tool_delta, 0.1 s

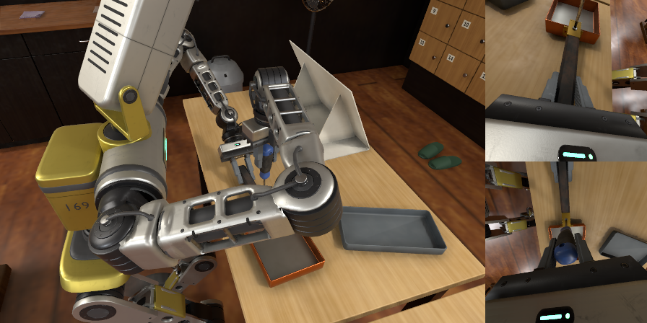R 60 516 584, 0 100 1, 86 -1 51, 33. L 16 697 698, 31 57 -76, -93 0 -37, 29. Base. Camera 732, 0 67 74, 100 -1 0

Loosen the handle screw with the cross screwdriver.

R500500502500500497467 L500500500500500500471 B500500500
